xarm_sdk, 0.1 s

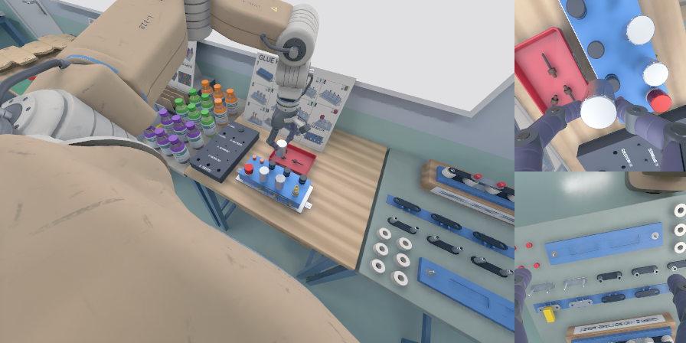R 452 -432 274, 0 0 -100, 0 100 0, 126, tips 0 -74 146, 0 74 147. L 419 281 139, 0 1 -100, -99 17 0, 25, tips 0 20 145, 0 -22 147. Base. Head 44 55. Camera 69 50 578, 41 40 -82, 70 -72 0
right.set_servo_cartesian([451.8, -432.5, 274.3, 180.0, -0.2, 180.0])
right.set_gripper_position(850)
right.move_thumb(0.0, -74.4, 146.1)
right.move_index(0.0, 73.6, 146.7)
left.set_servo_cartesian([419.3, 281.4, 138.8, -180.0, 0.4, -99.9])
left.set_gripper_position(167)
left.move_thumb(0.0, 19.8, 145.2)
left.move_index(0.0, -21.6, 146.5)
base.move(0.0, 0.0, 0.0)
head.move(44.1, 55.1)

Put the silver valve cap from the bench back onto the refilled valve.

right.set_servo_cartesian([451.8, -432.3, 275.0, 180.0, -0.1, 180.0])
left.set_servo_cartesian([404.7, 247.6, 139.9, -180.1, 0.1, -99.9])
left.set_gripper_position(67)
left.move_thumb(0.0, -14.3, 125.3)
left.move_index(0.0, 29.6, 110.6)
